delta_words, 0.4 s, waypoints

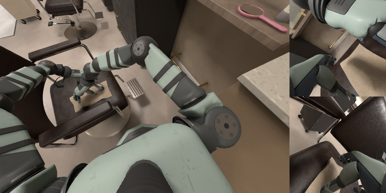R -347 532 247, -11 99 -3, -83 -11 -55, 81, tips 13 -10 103, 18 89 104, 3 89 105, -10 89 102. L -375 539 364, 3 100 -2, -86 1 -50, 81, tips 13 18 99, 18 -97 100, 3 -98 101, -11 -98 98. Camera 631, 0 90 43, 100 0 0

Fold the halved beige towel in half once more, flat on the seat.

R right 19 up 10 away 18 tipaway 2 cw 3 tipright 6t500499500i500501499m500501500r500502500 L left 1 up 21 near 2 tipaway 2 ccw 1 tipleft 1t500500500i500500500m500501500r500500500
